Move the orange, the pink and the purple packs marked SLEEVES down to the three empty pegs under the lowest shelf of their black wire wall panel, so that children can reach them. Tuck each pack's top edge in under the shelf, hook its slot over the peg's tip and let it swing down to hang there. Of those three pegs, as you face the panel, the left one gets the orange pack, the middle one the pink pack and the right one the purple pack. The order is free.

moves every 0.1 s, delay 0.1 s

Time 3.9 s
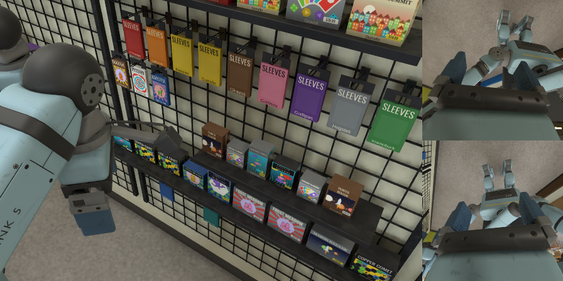C540 R464590328500600500519500402094e425590248 L405606401500600500519500402094e324607436

hold
L501501501499497499500e501504505
L503504503497493496500e503510514
L505507506492487492500e497516518
L508510510487479488500
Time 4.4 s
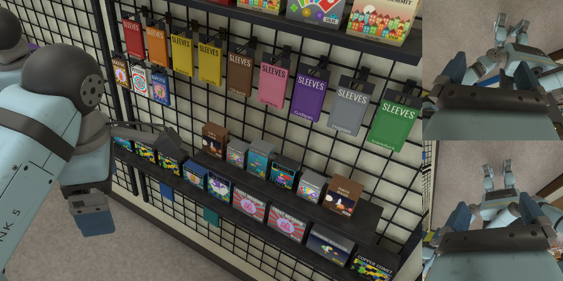C540 R464590327500600500519500402094e425590248 L406607401504600497526496404094e325609439

L511512512482472485500
L514513513477468484500
L517513512472467485500e478535520
L519512511469468486500e478536518
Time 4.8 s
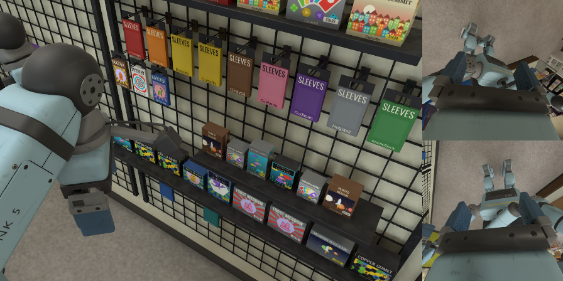C540 R463590328500600500519500402094e425590248 L412613407533591475559460430094e317620447

L521511508467470487500e481537517
L522510506465472488500e484537516
L523509506463475489500e485536514
L524508507461477490500e485533510
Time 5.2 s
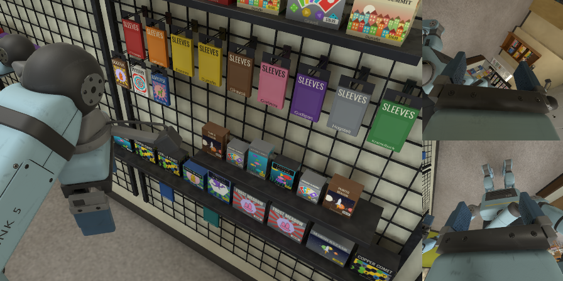C540 R464590328500600500519500402094e425590248 L421618410564563456567426491094e309636454

L525507509460478489500e485528505
L525507512460479488500e484522500
L523508517460480488500e483515496
L522510522461481487500e485509494
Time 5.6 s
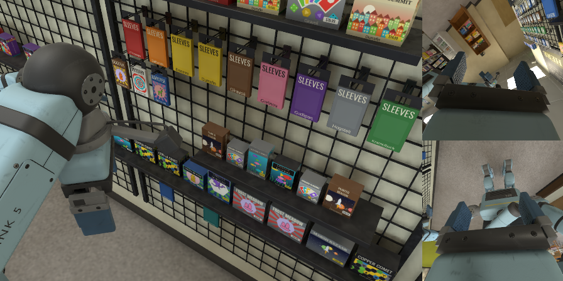C540 R464590328500600500519500402094e425590248 L432621415586521454546431556094e303648457

L521513527462480486500
L521516531462480486500
L522517533462482485500
L525519533462484485500e531516526
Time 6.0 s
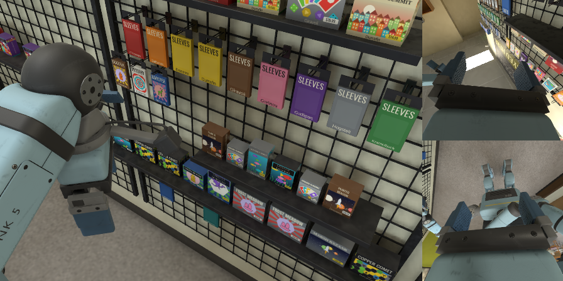C540 R463590328500600500519500402094e425590248 L441627427596481481513471595094e300651456

L528518528463487486500e546528536
L530515519465491486500
L532512512466494486500
L532509508469497486500
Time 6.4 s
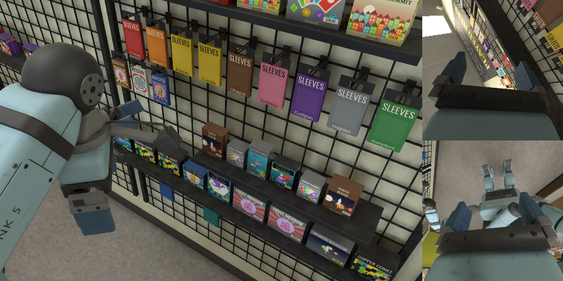C540 R463590328500600500519500402094e425590248 L454633437590458514497526597094e318663470

L530507506472499487500
L530506506472500486500e576562509
L535505505468500483500e580549500
L541504501465501480500e589544489
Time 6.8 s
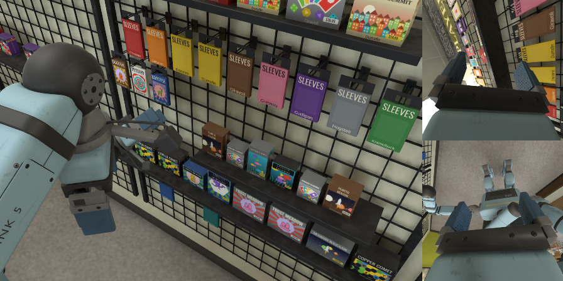C540 R463590328500600500519500402094e425590248 L468637441579451536506566575094e352692480

L546507501463501479500e591546478
L548509503462500479500e589545467
L549510502461499478500e587541456
L551511501460498476500e584534446
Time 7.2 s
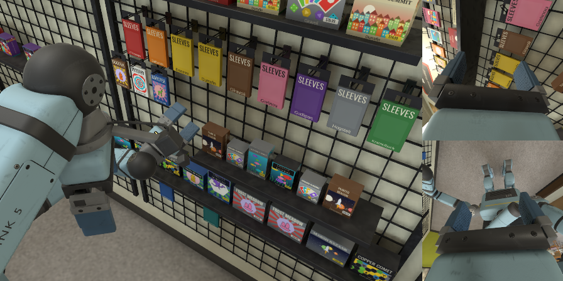C540 R464590328500600500519500402094e425590248 L491640442562459567537590521094e401716466

L553512500462497476500e576525441
L556512500464497476500e567515439
L558511502466498476500e559505439
L561510503469499477500e550495443
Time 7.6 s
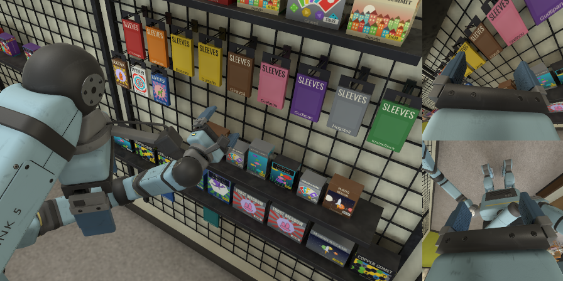C540 R464590328500600500519500402094e425590248 L513645442549479585565573480094e426723446

L561509504471501478500e542488449
L559509504473503478500e534484455
L554509503476504480500
L547507502479505483500
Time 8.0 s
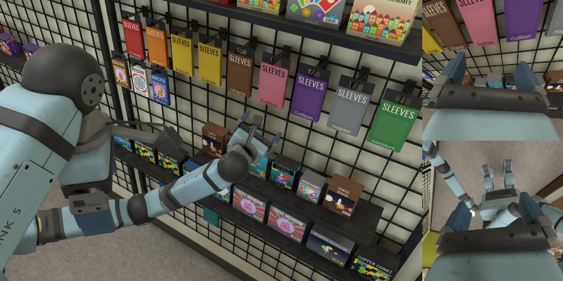C540 R464590328500600500519500402094e425590248 L542649443548503588584528453094e448716419

L538506500483505487500
L529505499486505490500
L520505500490504493500
L511503502495502496500
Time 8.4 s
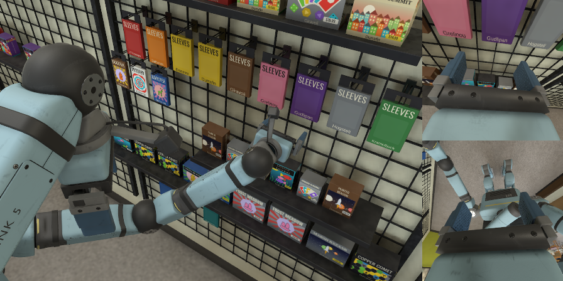C540 R464590328500600500519500402094e425590248 L556651441555513583583503444094e454710410

L505502503498501498500
hold
hold
hold
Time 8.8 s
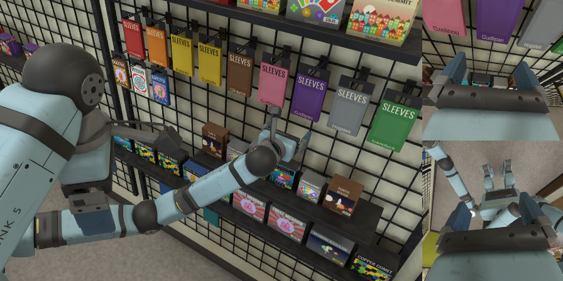C540 R464590328500600500519500402094e425590248 L557652442556514582583500444094e454709409

hold
hold
L509499511499500499500
L517496522
L521494528
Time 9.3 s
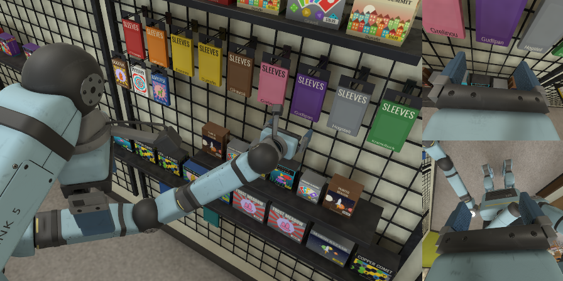C540 R464590328500600500519500402094e425590248 L560651445556514582583499444094e455708409

L522493530
L518495527
L513498523
L511501520
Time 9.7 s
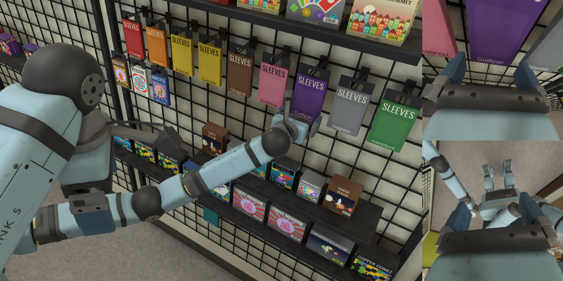C540 R464590328500600500519500402094e425590248 L568649457556514582583499444094e456694410

L512501519
L512500517
L509498515
L505499508
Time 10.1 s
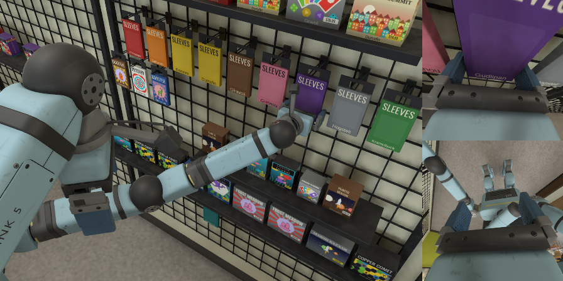C540 R464590328500600500519500402094e425590248 L573650466556514582583499444094e457684410

hold
L500500500
L500499501500500500486
hold
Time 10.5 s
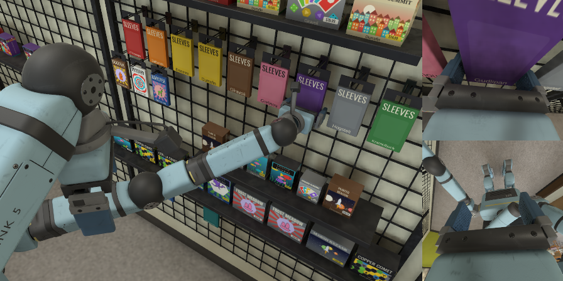C540 R464590328500600500519500402094e425590248 L574649467556514582583499444094e457679409

hold
hold
hold
L499495499
L497491496500500500504
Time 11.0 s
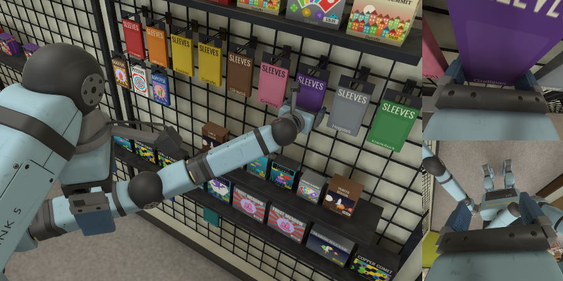C540 R464590328500600500519500402094e425590248 L574649467556514582583499444087e457679409

L493492491
L490496487
L488500484
L485501481
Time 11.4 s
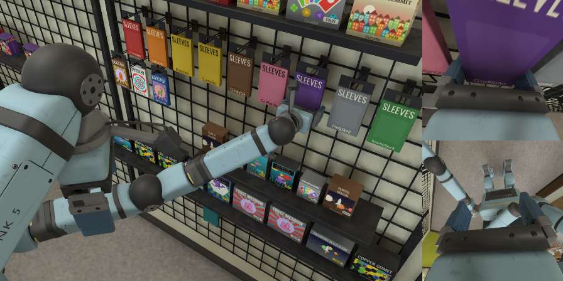C540 R463590328500600500519500402094e425590248 L571646463556514582582499443087e457684410

L483500477
L482499473
L479500467
L475501461e496529498
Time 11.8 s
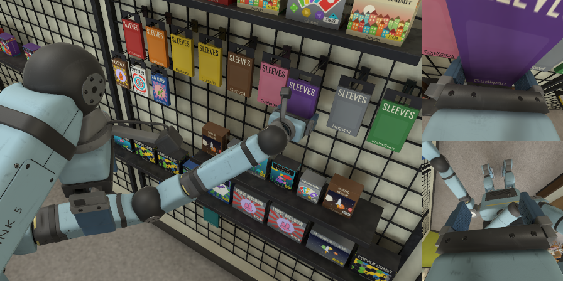C540 R464590328500600500519500402094e425590248 L564646453556514582582499443087e456697410

L474502460e497526496
L476502463
L482501471
L489500481
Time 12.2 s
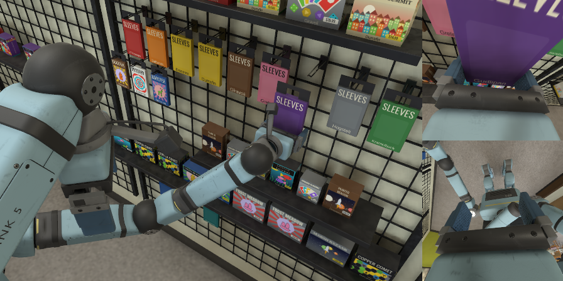C540 R464590328500600500519500402094e425590248 L553647436556514581582499443087e455709408

L494499491
hold
L499499499
hold
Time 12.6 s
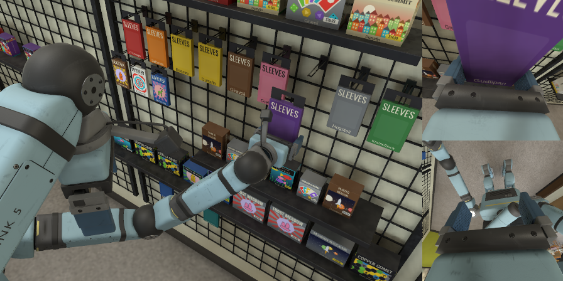C540 R464590328500600500519500402094e425590248 L550647431556514582583499444087e455711407

hold
L500500500
hold
R500502500 L500502500
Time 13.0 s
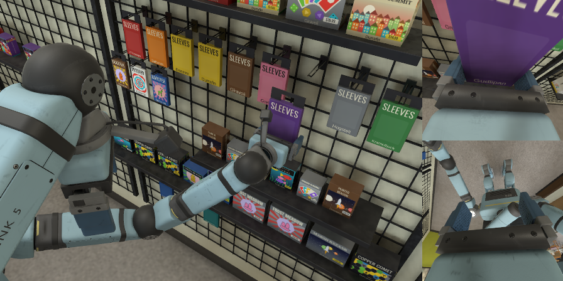C540 R464590328500600500519500402094e425590248 L550647431556514582583499444087e455711406

R500506500e500506500 L500505500e500505500
R500510500e500511501 L500509500e500510500
R500513500e500515501 L500514500e500513500
R500517500e500517501 L500517500e500516500
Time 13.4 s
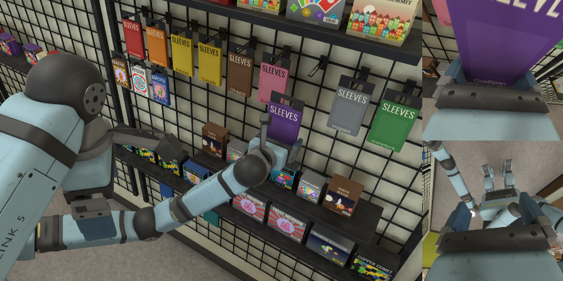C540 R464593328500600500519500402094e425593248 L550650431556514582583499444087e455714406

R500520500e500520500 L500520500e500520500
R500523500e500520498 L500523500e500522500
R500525500e501520496 L500525500e499524500
R500523499e501520498 L500522500e500521500
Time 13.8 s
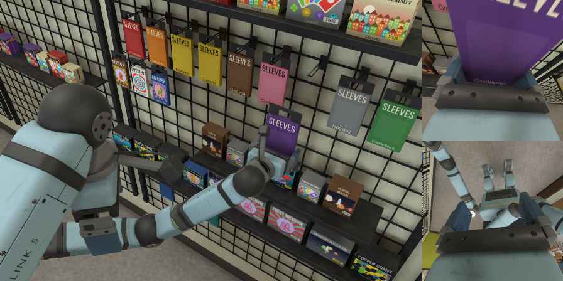C540 R464603328500600500519500402094e425601247 L550660431556514582583499444087e454723407

R500521499e500520499 L500521500e500520500
R500520500e500520500 L500520500e500520500
R500520500e500520500 L500520500e500520500
R500519500e500520501 L500519500e500519500
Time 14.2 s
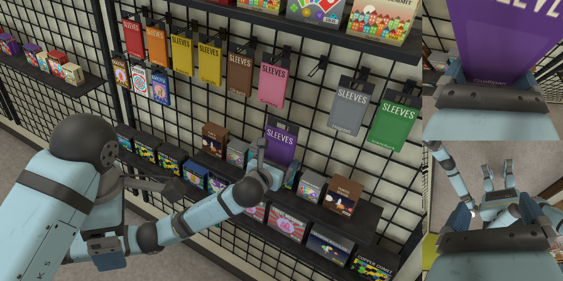C540 R464614328500600500519500402094e426612247 L550670431556514582583499444087e454735407

R500519500e500520500 L500520500e500520500
R499519500e500520500 L500519500e500519500
R499519500e500520501 L500518500e500519500
R500520500e500520500 L500519500e500520500
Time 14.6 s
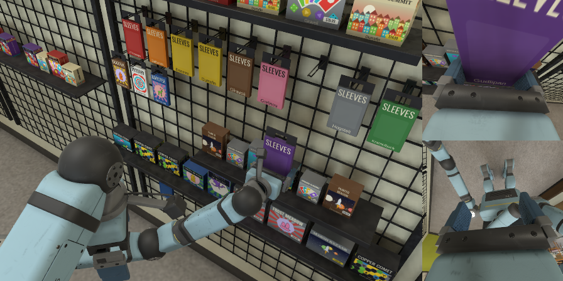C540 R463621328500600500519500402094e426619247 L550678431556514582583499444087e454741407

R500520500e500520500 L499520500e500520500
R500519500e500520501 L500519500e500520500
R500520500e500520500 L500520500e500520500
R500520500e500520500 L500520499e500520500
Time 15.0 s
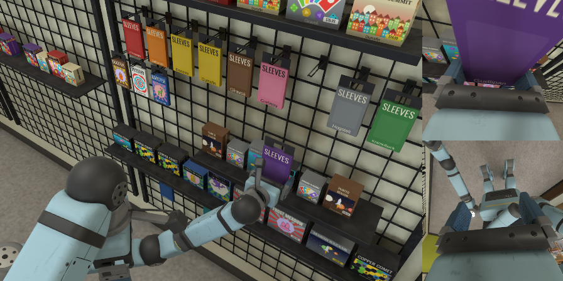C540 R464631328500600500519500402094e426630247 L550688431556514582583499444087e454752407

R500519499e500520500 L500519500e500519500
R500520500e500520500 L500520500e500520500
R500519500e500520500 L500519500e500520500
R500520500e500520500 L500520500e500520500
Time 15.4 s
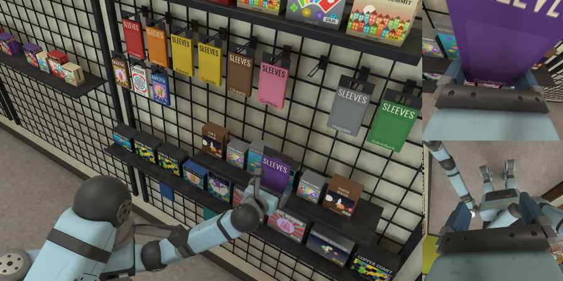C540 R464639328500600500519500402094e426637247 L550696431556514582583499444087e454759407

R500521500e500520500 L500520500e500520500
R500520500e500520500 L500520500e500520500
R500518500e500520501 L499518500e500519500
R499519500e500520500 L499519500e500519500
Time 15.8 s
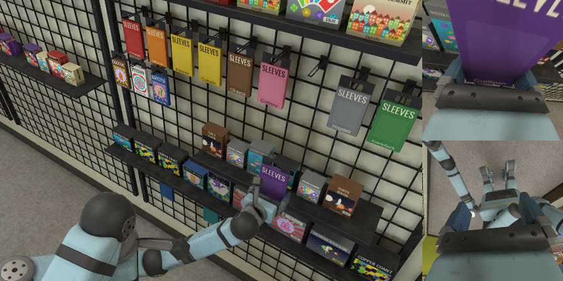C540 R464649328500600500519500402094e426648247 L550706431556514582583499444087e454770407

R499520500e500520499 L500520500e500520500
R500520500e500520500 L500520500e500520500
R501520500e500520500 L500520500e500520500
R500519500e500520500 L500519500e500519500
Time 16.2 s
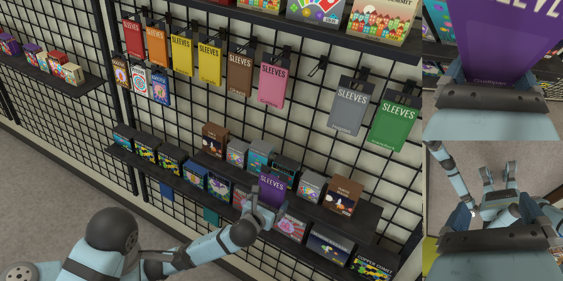C540 R464657328500600500519500402094e426654247 L550714431556514582583499444087e454777407

R500519500e500520500 L500518500e501518500
R500518500e499520501 L500517499e501518499
R500514500e499520503 L500514499e501516499
R499510500e499516503 L500510500e501511500
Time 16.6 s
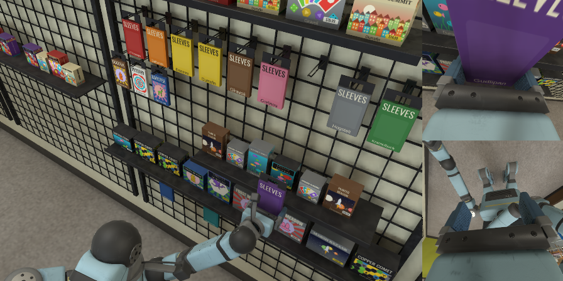C540 R464665328500600500519500402094e426663247 L550722431556514582583499444087e454785407

R499507500e499509501 L500506500e501507500
hold
hold
R500501500
hold
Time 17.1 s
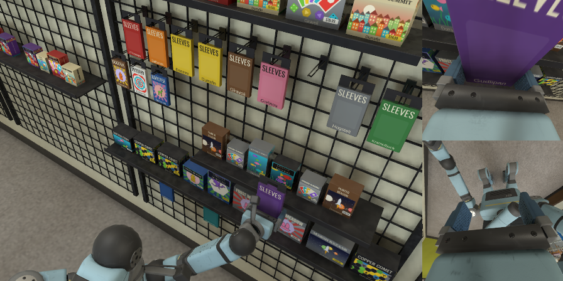C540 R464667328500600500519500402094e425668248 L550724431556514582583499444087e455789406

hold
L493510505
L486522510499500501500
L478535514
L472543516498499501500
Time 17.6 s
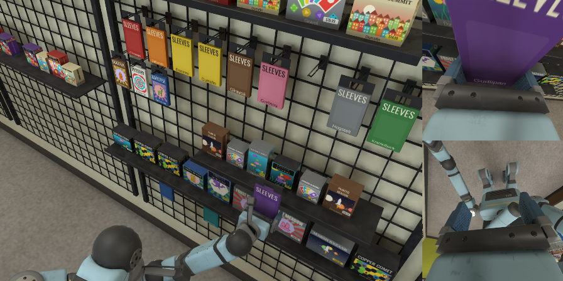C540 R464667328500600500519500402094e425668248 L547729433556515581582499443087e453794408

L468548518498499501500
L467549519498500502500e467546519
L465550518498500502500e464544519
L464550517498499502500e461543516
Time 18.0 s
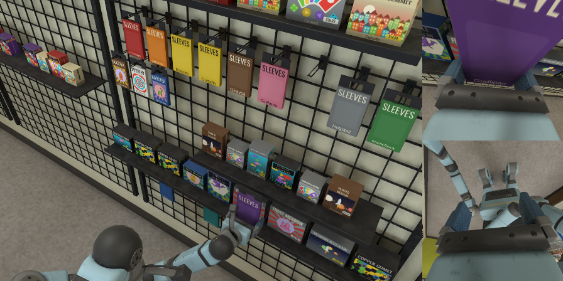C540 R464667328500600500519500402094e425668248 L531752441556519581582500443087e436819418

L465548517e460539513
L466547517498499501500e458536512
L465549519498500502500
L465551519498500502500
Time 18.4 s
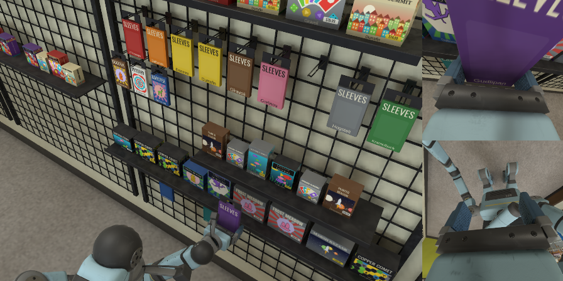C540 R464667328500600500519500402094e425668248 L517770448555521581583499444087e422832422

L465551520498499501500
L465550520498499501500e448527509
L467549519498500502500e448522509
L468548518498500502500e449519505
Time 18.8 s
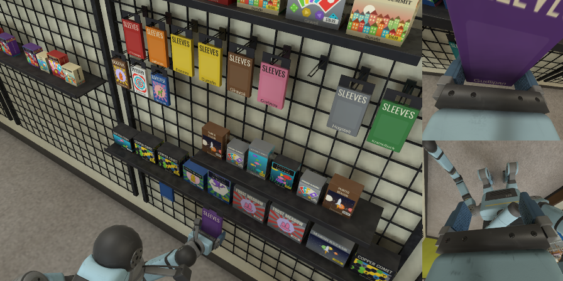C540 R464667328500600500519500402094e425668248 L502793456554525580583499444087e400845426

L468545517e451516502
L469540514498500501500e453513501
L476529510e466507501
L485518506499499501500
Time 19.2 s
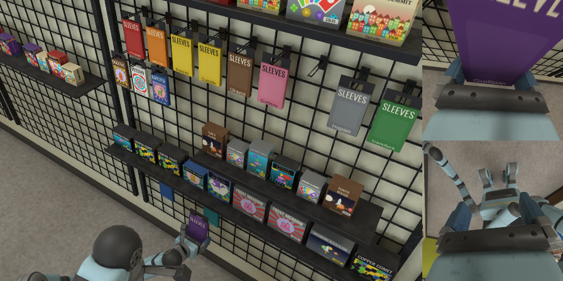C540 R464667328500600500519500402094e425668248 L486814464554528579582499443087e374853428

L493511503
L498505501
hold
L500500500
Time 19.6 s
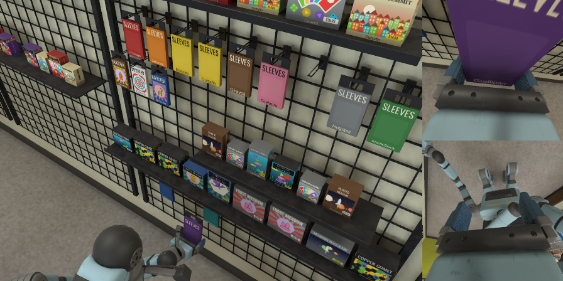C540 R464667328500600500519500402094e425668248 L483818465554529579583500444087e372854427

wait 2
L511505493
L524511484499500501500
L537515476
L546518470498501501500e538500479
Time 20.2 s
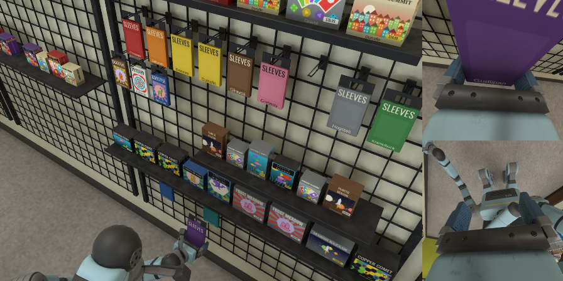C540 R464667328500600500519500402094e425668248 L491822461553530579583500444087e380855422

L551522466498501502500e541498476
L553524464498500502500e543497473
L552524464498500501500e542494472
L550522467497501502500e540491474
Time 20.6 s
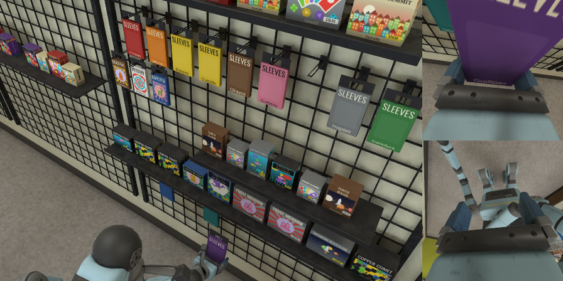C540 R464667328500600500519500402094e425668248 L511830448552533578583501444087e394854414

L548520475496501503500e539487478
L544519487495501503500
L538516504493501504500
L532512518491501506500
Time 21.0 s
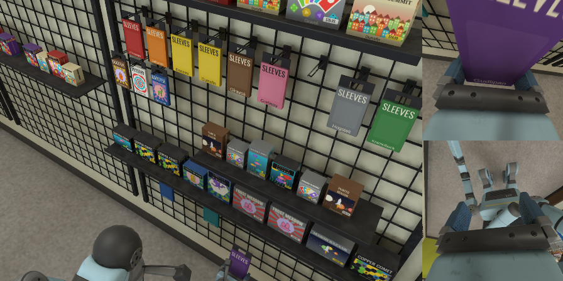C540 R464667328500600500519500402094e425668248 L532840438551540576583501444087e412849404

L525507525491500506500
L520504525492500504500
L515502523495500502500
L511501521
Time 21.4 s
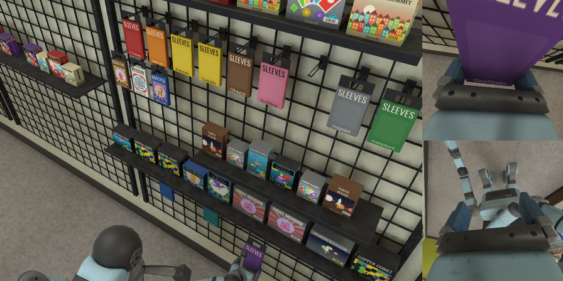C540 R464667328500600500519500402094e425668248 L544844447548553570583500444087e424839405

L509502518
L508503515
L507503513
L507504512
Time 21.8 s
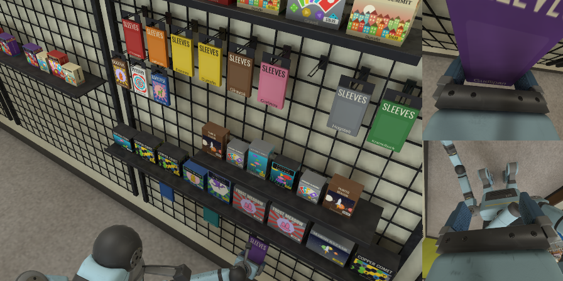C540 R464667328500600500519500402094e425668248 L549845454547554570583500444087e429834407

L507503511501500500500
L507502511502500499500
L510503514505500497500
L512504517507501495500
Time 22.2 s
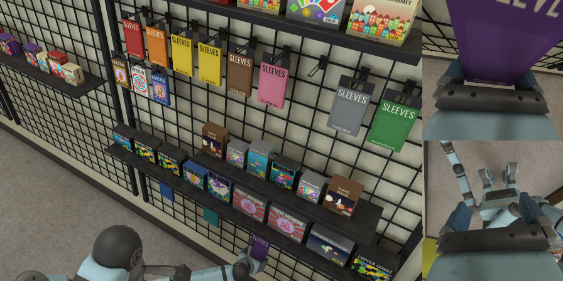C540 R464667328500600500519500402094e425668248 L552846460547553570583500444087e432830409

L512504517509501493500
L511503516510500493500
L510502514510500494500
L508502511508500494500
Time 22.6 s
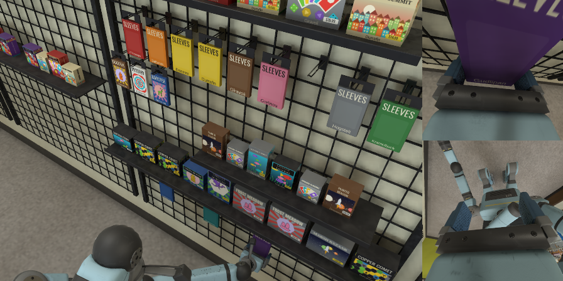C540 R464667328500600500519500402094e425668248 L557848467552539576583500444087e435824411

L505502507505500496500
L502501503
hold
hold
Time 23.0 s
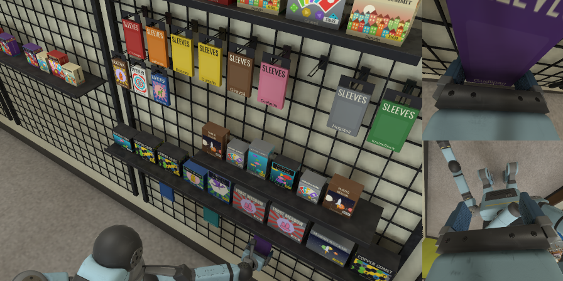C540 R464667328500600500519500402094e425668248 L560849471554529579583500444087e438820412

hold
L500500500500500500514
hold
hold
L500500500
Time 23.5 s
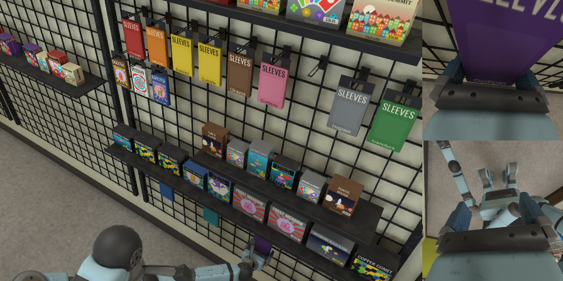C540 R464667328500600500519500402094e425668248 L560849471554529579583500444094e438820412

L499500498
L492499489
L484498479
L478497470
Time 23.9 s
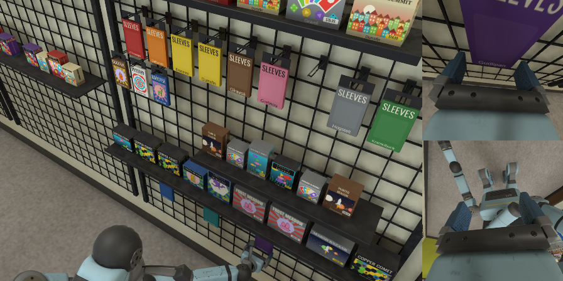C540 R464667328500600500519500402094e425668248 L557849467554530579583500444094e436823411

L475494464
L471490458e468533494
L467483455
L468470456501500499500
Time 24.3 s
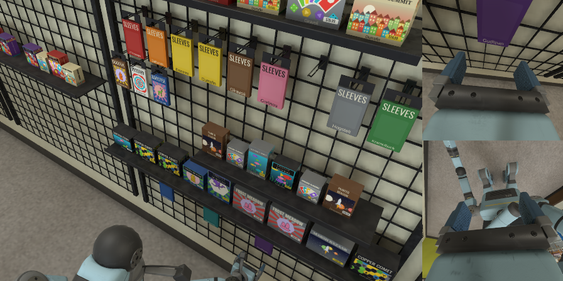C540 R464667328500600500519500402094e425668248 L545845450554530579583500444094e423839409

L472458460
L479447473501500499500
L486440487502500499500
L492434499502499499500e513488507
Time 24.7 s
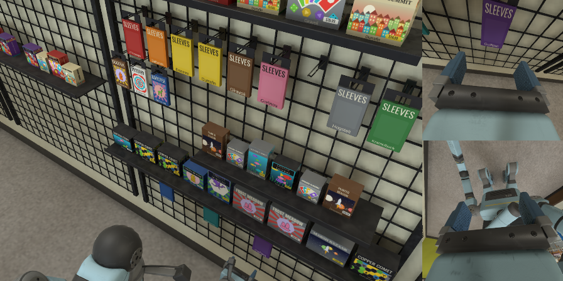C540 R464667328500600500519500402094e425668248 L534825436555528579582500443094e415847405

L495432505502499499500e519482510
L497432507502500499500e521479509
L497433506e522477508
L496434507501500498500e523476508
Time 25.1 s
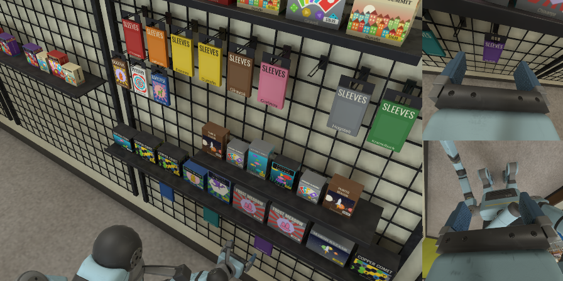C540 R464667328500600500519500402094e425668248 L532795438555525580582500443094e422840408

L495435508502500498500e522474508
L496435507502500499500e523470508
L497435506502499499500e525467507
L498434505e526463506
